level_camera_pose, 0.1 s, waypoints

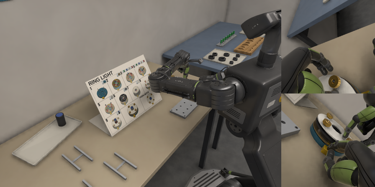R 367 772 1179, -30 95 12, -88 -32 36, 0, tips 33 78 94, 29 110 122, 5 40 64, -10 38 59, -22 38 55. L 280 708 1252, 0 100 1, -29 1 -96, 37, tips 15 -21 125, 23 -73 126, 6 -72 125, -10 -40 66, -21 -39 60. Base. Camera 1614, -1 55 83, 100 2 0
R592693545470595512412468536000t500500500i500500500m500500500r500500500l500500500 L570677563500600501471501404037t500500500i500500500m500500500r500500500l500500500 B500500500

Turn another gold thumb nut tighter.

R592695544474596510411472536000t500500501i501487503r500500501 L570677563500600501470501405037l500500499 B500499500
